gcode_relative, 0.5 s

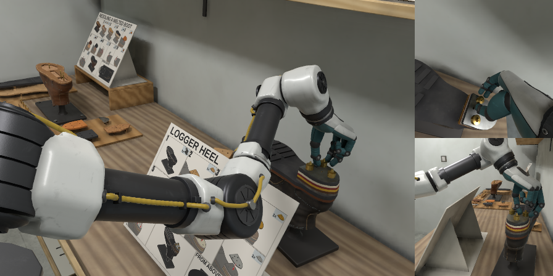R 513 -633 238, 1 1 -100, 45 -89 0, 21, tips 16 29 124, 24 64 125, 6 64 125, -10 40 61, -22 40 56. Base. Camera -267 -396 658, 90 4 -44, 7 -100 4

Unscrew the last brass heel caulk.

G91 G1 X0.6 Y1.1 Z0.8 A-0.2 B0.0 C-28.6 S21.2
M100 (ring) 0.1 -0.2 2.4
M100 (little) -0.7 0.1 0.9
